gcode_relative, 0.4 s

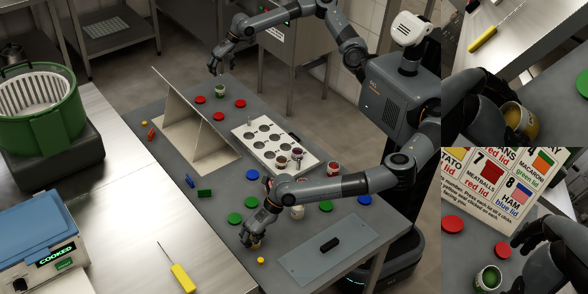R 497 -604 143, 0 0 -100, 100 0 0, 70, tips 17 3 124, 28 90 124, 6 90 125, -13 40 67. L 763 184 35, 0 0 -100, -98 -18 0, 37, tips 17 -21 123, 26 -74 125, 6 -74 125, -13 -40 60. Base. Camera 1240 1019 1349, -29 -67 -68, -90 43 -3

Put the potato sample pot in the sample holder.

T2 G91 G1 X-0.5 Y0.5 Z6.2 A0.0 B0.0 C0.0 S22.3
T2 M100 (thumb) -0.6 7.0 2.5
T2 M100 (index) 0.5 -3.3 1.2
T2 M100 (middle) 0.0 -3.4 1.2
T2 M100 (ring) -0.1 -0.5 -2.8
